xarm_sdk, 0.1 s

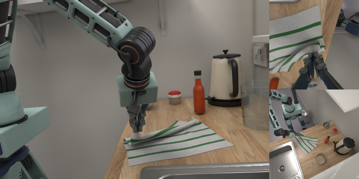R 476 -21 984, -14 53 -84, -97 -25 0, 2. Camera 571 -672 1225, -14 97 -20, 99 12 -11
arm.set_servo_cartesian([476.0, -20.8, 983.7, 179.9, 33.3, -75.4])
arm.set_gripper_position(14)

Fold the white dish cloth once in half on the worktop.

arm.set_servo_cartesian([476.2, -27.3, 979.4, 180.1, 33.4, -74.9])
arm.set_gripper_position(21)
